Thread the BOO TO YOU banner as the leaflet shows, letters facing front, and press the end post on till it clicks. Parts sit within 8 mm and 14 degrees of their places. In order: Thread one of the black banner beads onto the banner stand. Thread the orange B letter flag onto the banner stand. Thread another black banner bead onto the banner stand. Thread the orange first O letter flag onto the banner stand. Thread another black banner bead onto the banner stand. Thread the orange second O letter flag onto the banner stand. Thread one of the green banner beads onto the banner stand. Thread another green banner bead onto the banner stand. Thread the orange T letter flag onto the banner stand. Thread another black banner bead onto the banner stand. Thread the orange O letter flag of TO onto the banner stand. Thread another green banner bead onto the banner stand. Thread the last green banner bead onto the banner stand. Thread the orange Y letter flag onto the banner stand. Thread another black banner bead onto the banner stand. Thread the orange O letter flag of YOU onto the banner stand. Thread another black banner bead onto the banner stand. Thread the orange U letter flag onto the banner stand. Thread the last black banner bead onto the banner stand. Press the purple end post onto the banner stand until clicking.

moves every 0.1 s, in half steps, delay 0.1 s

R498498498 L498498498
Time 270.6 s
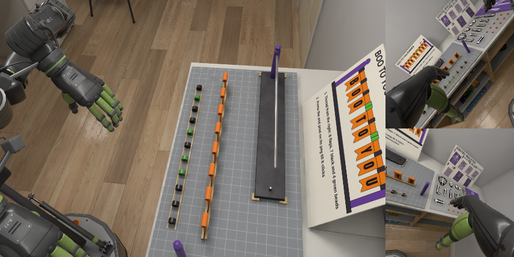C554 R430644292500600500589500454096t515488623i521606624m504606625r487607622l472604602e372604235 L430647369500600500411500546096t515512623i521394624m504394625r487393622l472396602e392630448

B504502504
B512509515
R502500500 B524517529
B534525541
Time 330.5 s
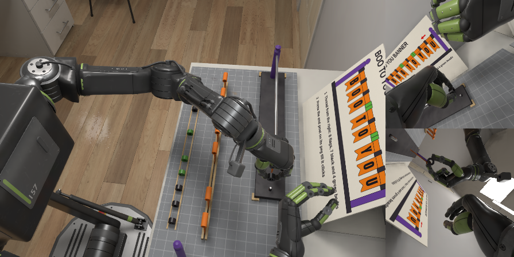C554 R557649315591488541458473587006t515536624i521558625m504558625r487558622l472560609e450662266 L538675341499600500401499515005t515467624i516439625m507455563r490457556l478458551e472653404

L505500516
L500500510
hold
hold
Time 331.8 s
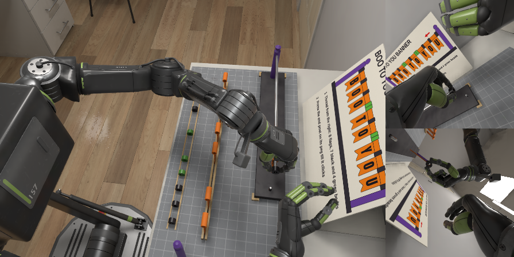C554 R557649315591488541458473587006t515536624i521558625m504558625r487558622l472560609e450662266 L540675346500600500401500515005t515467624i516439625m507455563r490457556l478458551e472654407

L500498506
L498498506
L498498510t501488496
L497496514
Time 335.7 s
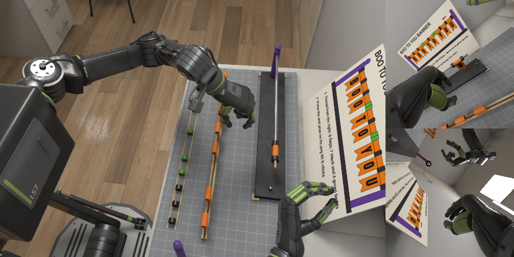C554 R557649315591489541458473587006t515536624i521558625m504558625r487558622l472560609e450662266 L517670378501600500401501515015t515474624i515432625m506457574r490460566l479461559e459656439

L444526548
L459538536
L475548523
L488546510
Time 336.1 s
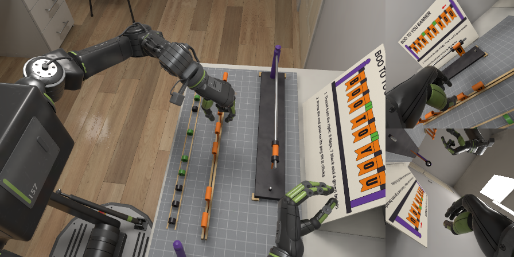C554 R557649315591488541458474587006t515536624i521558625m504558625r487558622l472560609e450662266 L507678388501600500401501515015t515474624i515432625m506457574r490460566l479461559e446657452

L494542502
L498534500
L498524498
L498514498
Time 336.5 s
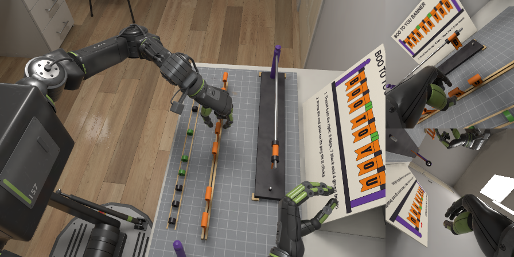C554 R557649315591489541458473587006t515536625i521558625m504558625r487558622l472560609e450662266 L506687389500600500401500515015t515474624i515432625m506457574r490460566l479461559e442660455

L498508498
hold
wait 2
Lt500496500i500504500
hold
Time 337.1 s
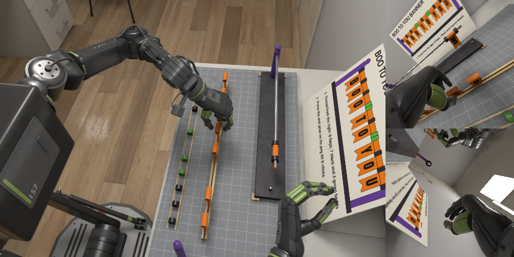C554 R557649315591489541458473587006t515536624i521558625m504558625r487558622l472560609e450662266 L506688389500600500401500515015t515474624i515432625m506457574r490460566l479461559e442661455

Lt500496500i500504500
Lt500496500i500504500
Li500504500
Lt500497500i500505500
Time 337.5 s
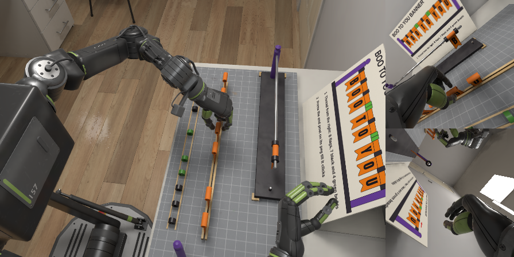C554 R557649315591489541458473587006t515536624i521558625m504558625r487558622l472560609e450662266 L506688389500600500401500515007t515469624i516437625m506457574r490460566l479461559e442661455

Lt500497500i500505500
Lt500496500i501505500
Lt500498499i500503499
Lt501494498i501506498m500500498r500500499l500499499
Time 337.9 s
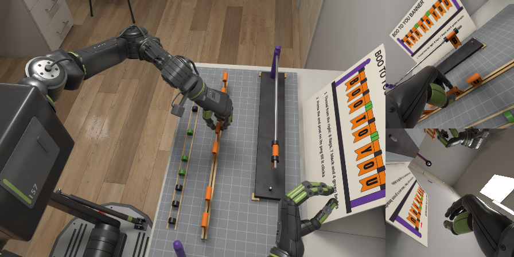C554 R557649315591489541458473587006t515536624i521558625m504558625r487558622l472560609e450662266 L506688389500600500401500515003t515467625i516441626m506457574r490460566l479461559e442661455

Lt501489496i502510496m500500497r500500497l501500497
Lm500500497l501500497
Lt501488497i502511496m500500497r500500497l501500497
Lt501489497m500500497r500500497l500500498
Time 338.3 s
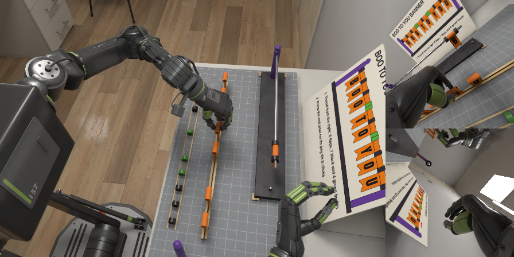C554 R557649315591489541458473587006t515536624i521558625m504558625r487558622l472560609e450662266 L506688389500600500401500515002t515466624i517442625m506456571r490460563l479461557e442661455

Lm500500497l500500498
L498492498m500500497r500500497l500500498
L498484498
L496478498m500500497r500499497l500499498
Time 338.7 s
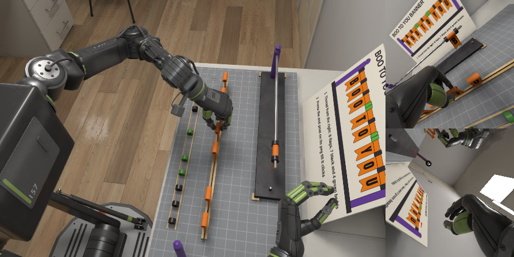C554 R557649315591489541458473587006t515536624i521558625m504558625r487558622l472560609e450662266 L506688389500600500401500515002t515466624i517442625m506456568r490460560l479461554e442661455

L496470498
L500460498m500500497
L508458488m500499498r499499499l500499499
L523464475
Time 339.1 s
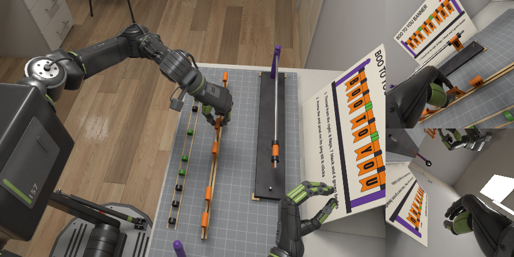C554 R557649315591488541458473587006t515536624i521558625m504558625r487558622l472560609e450662266 L506682389500600500401500515002t515466624i517442625m506456565r490459557l479460552e443659454

L535472461
L546480448m500500499r500499499l500499499
L546488438
L541494429
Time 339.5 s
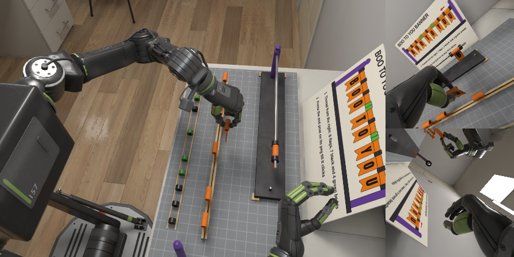C554 R557650315591489541458473587006t515536624i521558625m504558625r487558622l472560609e450662266 L514676381500600500401500515002t515466624i517442625m506455563r490458557l478459551e453659445

L531496423
L521496421
L515498419
L515498419e533490433
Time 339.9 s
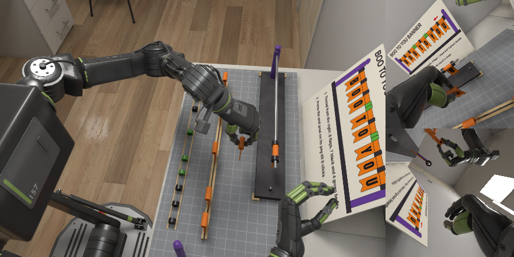C554 R557649315591488541458473587006t515536624i521558625m504558625r487558622l472560609e450662266 L521675364499600500401499515002t515466624i517442625m506455563r490458556l478458550e463659429

L517498421
L521494425
L528496437
L540498457
